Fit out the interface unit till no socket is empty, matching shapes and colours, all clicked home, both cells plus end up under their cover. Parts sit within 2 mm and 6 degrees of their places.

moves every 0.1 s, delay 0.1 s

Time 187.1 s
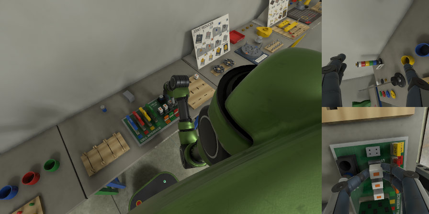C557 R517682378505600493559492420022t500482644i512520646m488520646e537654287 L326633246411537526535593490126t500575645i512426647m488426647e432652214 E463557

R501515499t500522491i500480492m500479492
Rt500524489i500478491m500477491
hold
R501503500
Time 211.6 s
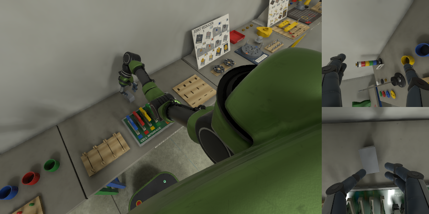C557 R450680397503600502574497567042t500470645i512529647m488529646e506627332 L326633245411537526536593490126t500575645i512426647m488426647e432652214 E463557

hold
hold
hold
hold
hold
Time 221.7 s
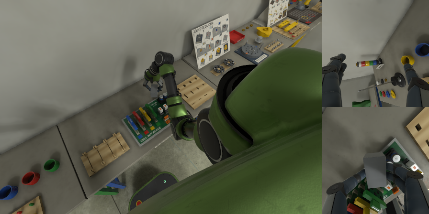C557 R493667393505600499599495489037t500474644i512527646m488527646e528644315 L326633246411537526535593490126t500575645i512426647m488426647e432652214 E463557

R524496495500546500500
R527497495500544500500
R528499496501540501500
R526503498501535500500
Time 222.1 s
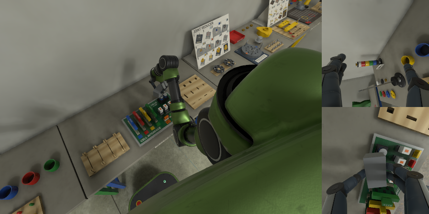C557 R501666391504600496581494442037t500474644i512527646m488527646e531648309 L326633246411537526535593490126t500575645i512426647m488426647e432652214 E463557

R520509500501525500500
R513514500501516499500
R507511500
R503507499
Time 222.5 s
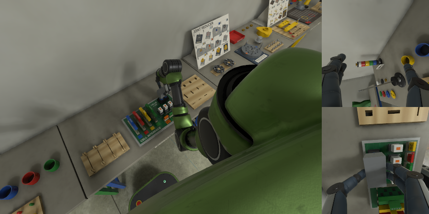C557 R507669392503600496562495422037t500474644i512527646m488527646e532649304 L326633246411537526535593490126t500575645i512426647m488426647e432652214 E463557

R501502499500501500500
hold
hold
hold
R500501500
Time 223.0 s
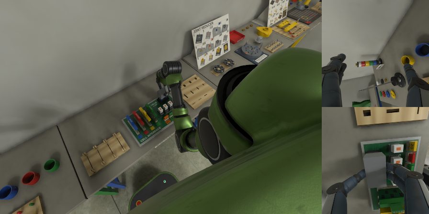C557 R507670391503600496561495421037t500474644i512527646m488527646e533650303 L326633246411537526535593490126t500575645i512426647m488426647e432652214 E463557

R499504500
R499509500
R499515500t500526490i500476492m500476492
R500516500
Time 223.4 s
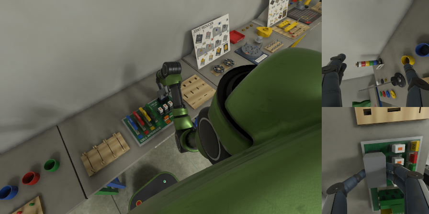C557 R507672392503600496561495421037t500474644i512527646m488527646e533650303 L326633246411537526535593490126t500575645i512426647m488426647e432652214 E463557

R500514499
R501509499
hold
hold
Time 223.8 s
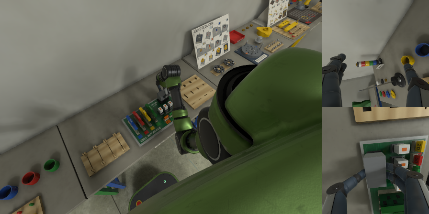C557 R506677392503600496561495421037t500474644i512527646m488527646e533650301 L326633246411537526535593490126t500575645i512426647m488426647e432652214 E463557

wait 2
R500502499
R500505499
R500505498
hold
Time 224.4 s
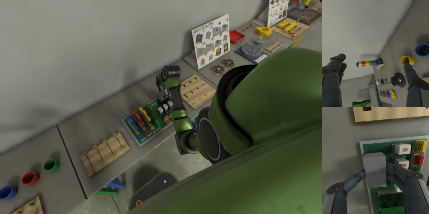C557 R506677392503600496561495421037t500474644i512527646m488527646e533651301 L326633246411537526535593490126t500575645i512426647m488426647e432652214 E463557

R501501499
hold
hold
R501504500
R501508500
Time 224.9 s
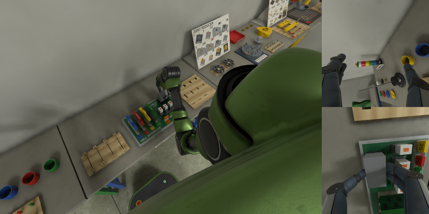C557 R506679392503600496561495421037t500474644i512527646m488527646e533651300 L326633246411537526535593490126t500575645i512426647m488426647e432652214 E463557

R501512500
R500512499
R500508499
hold
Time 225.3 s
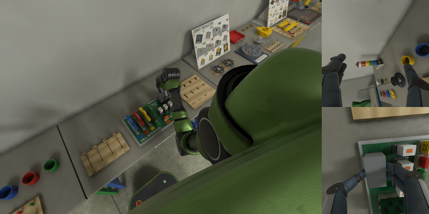C557 R506681392503600496561495421037t500474644i512527646m488527646e533651300 L326633246411537526535593490126t500575645i512426647m488426647e432652214 E463557

R501502500
R501500500
R501499500
Rt500525491
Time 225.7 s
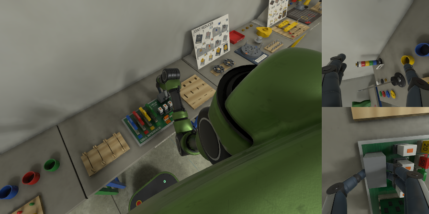C557 R506682392503600496561495421037t500474644i512527646m488527646e533651300 L326633246411537526535593490126t500575645i512426647m488426647e432652215 E463557

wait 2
Rt500513497i500488497m500488497
Rt500501500i500500501m500500501
Rt500499500i500501500m500501500
R501500500500501500500t500498500i500502500m500502500
Rt500497499i500503499m500503499
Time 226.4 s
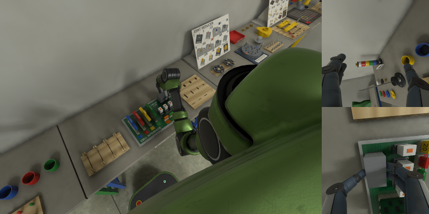C557 R506681392503600496561495421041t500472644i512530647m488530646e533651300 L326633246411537526535593490126t500575645i512426647m488426647e432652214 E463557

R501498499t500492500i500507500m500507500
R501487499t500492501
R503475498
R515463497t500497501
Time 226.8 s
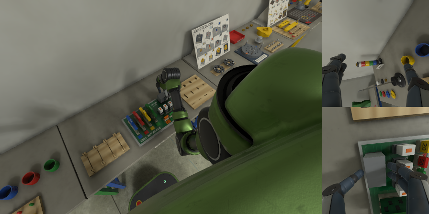C557 R507680392503600496560495420055t500464645i512536646m488536646e533651300 L326633246411537526535593490126t500575645i512426647m488426647e432652214 E463557

R529459494
R547461491
R558465489
R566469488
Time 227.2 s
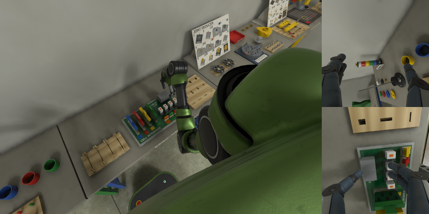C557 R516667390503600497560496420057t500462645i512537646m488537646e535650302 L326633246411537526535593490126t500575645i512426647m488426647e432652214 E463557

R568470487
R568470487
R566471488
R564475489
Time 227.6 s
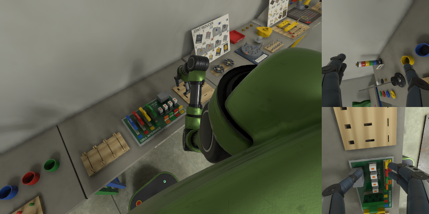C557 R537658386502600497560496420057t500462645i512537646m488537646e540650303 L326633246411537526535593490126t500575645i512426647m488426647e432652214 E463557

R560481489
R552487490
R542491492
R527495495
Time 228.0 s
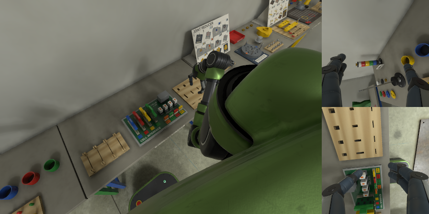C557 R556652383503600496560496420057t500462645i512537646m488537646e547649305 L326633246411537526535593490126t500575645i512426647m488426647e432652214 E463557

R514498497
hold
hold
hold
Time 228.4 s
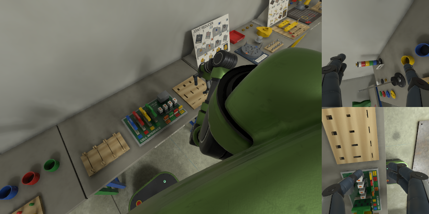C557 R561651382503600496560495420057t500462645i512537646m488537646e549648306 L326633246411537526535593490126t500575645i512426647m488426647e432652214 E463557

hold
hold
hold
hold
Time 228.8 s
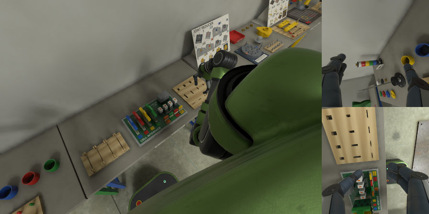C557 R561651382503600496560495420057t500462645i512537646m488537646e549648306 L326633246411537526535593490126t500575645i512426647m488426647e432652214 E463557

hold
hold
hold
hold
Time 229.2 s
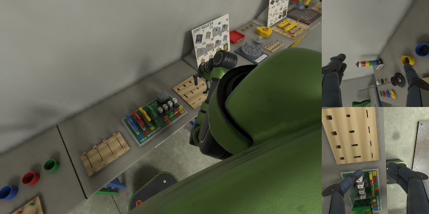C557 R561651382503600496560495420057t500462645i512537646m488537646e549648306 L326633246411537526535593490126t500575645i512426647m488426647e432652214 E463557

done
